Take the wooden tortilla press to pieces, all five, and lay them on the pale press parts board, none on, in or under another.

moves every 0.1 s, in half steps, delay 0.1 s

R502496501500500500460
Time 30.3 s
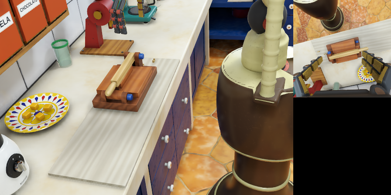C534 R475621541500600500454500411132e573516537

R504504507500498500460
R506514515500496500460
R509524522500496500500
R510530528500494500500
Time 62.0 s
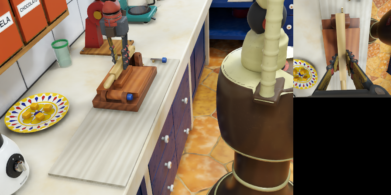C534 R459657541500600500596500473025e545527538

R502486501
R504488501
hold
hold
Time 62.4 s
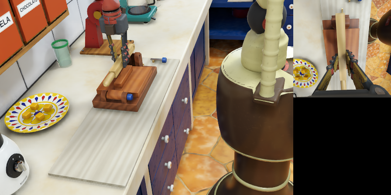C534 R459655541500600500596500473025e546527538

hold
R503490491
R504484478
R505482467
R507486460
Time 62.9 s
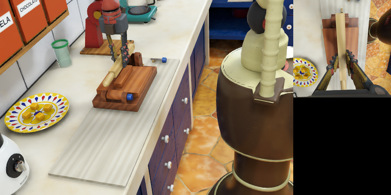C534 R459654537500600500596500473025e547526536

R510488455
R512488450
R513490446
R513494440
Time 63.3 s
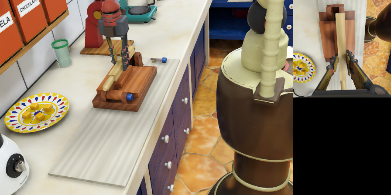C534 R461652527500600500596500473025e549525532

R514496433
R512498430
R512500428
R514504427
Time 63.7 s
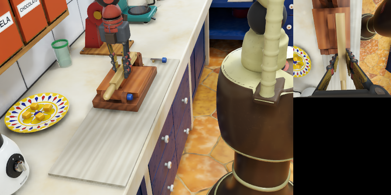C534 R463652512500600500596500473025e549525527

R516504428
R516504428499500502500
R516508428
R514512427
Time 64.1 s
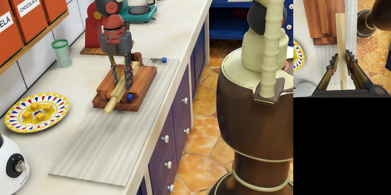C534 R465654495499600501596501473025e549526521

R512518428
R513524431
R512530436
R511534440
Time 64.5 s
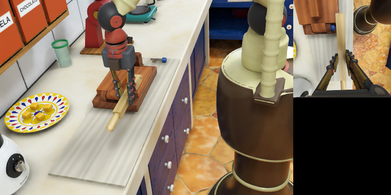C534 R467659481499600501596501473025e547529516

R510538449
R508542458
R506544471
R503546482
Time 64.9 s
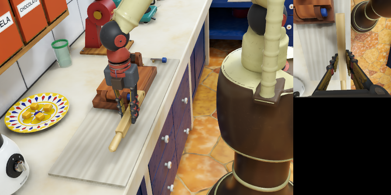C534 R469669469499600501596501473025e541535507

R503544491
R505540494
R503532497
R504524499
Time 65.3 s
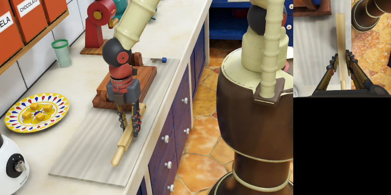C534 R469679466500600500596500473025e536539504

R502512499
hold
hold
hold
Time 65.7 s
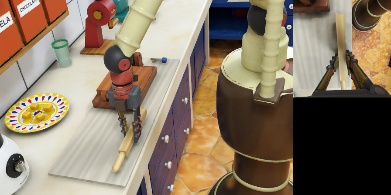C534 R469682466499600500596501473025e536540504

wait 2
R502500501
R502502501
R502502501
R502502499
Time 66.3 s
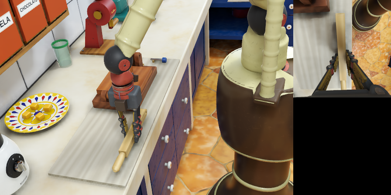C534 R469683466499600500596501473025e535541503

R504502501
R504502501
R504500501
R502500501
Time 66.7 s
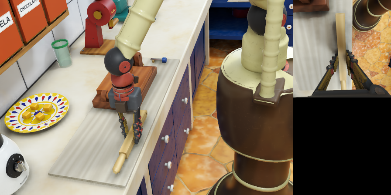C534 R469685466499600500596501473025e535541503

hold
R502498501
R504498501
R504498501
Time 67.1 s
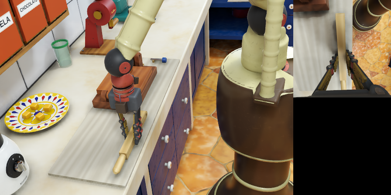C534 R469685466499600500596501473025e534541503

R502498501
R502498501
R502500501
hold
